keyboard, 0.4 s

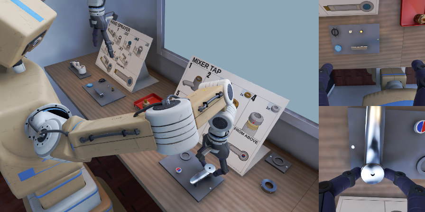R 175 631 465, 0 100 0, -64 0 77, 32, tips 0 -23 145, 0 25 146. L -247 406 928, 0 100 0, 64 0 -77, 126, tips 0 75 146, 0 -74 147. Base. Camera 677, 0 62 79, 100 0 0

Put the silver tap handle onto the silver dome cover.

R> r8 x15
